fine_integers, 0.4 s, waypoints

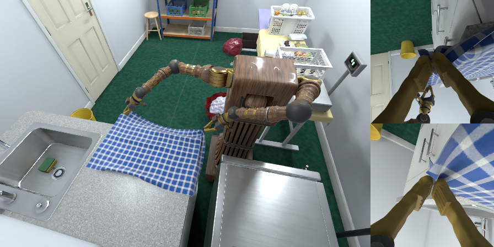R 226 -828 932, 23 -63 -74, 94 35 0, 2. L 260 -260 935, 11 -66 -74, 99 17 0, 2. Camera 876 -213 1796, -58 -17 -79, -23 97 -4
22602,-82771,93217,14186,20369,-5460,159,26007,-25972,93511,16169,19253,-6221,187

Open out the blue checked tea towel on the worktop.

21590,-82927,93219,14193,20368,-5472,0,25013,-26050,93528,16184,19240,-6239,273
